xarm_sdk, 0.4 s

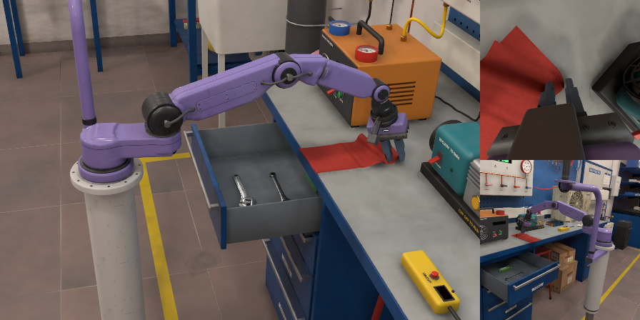R 752 37 258, 38 2 -93, 77 -56 30, 22. Camera 0 -1280 1136, 20 83 -53, 97 -23 1
arm.set_servo_cartesian([752.2, 37.2, 258.2, 161.9, -13.2, 58.3])
arm.set_gripper_position(198)

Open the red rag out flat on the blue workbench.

arm.set_servo_cartesian([750.8, 39.7, 276.1, 162.7, -13.4, 56.6])
arm.set_gripper_position(200)
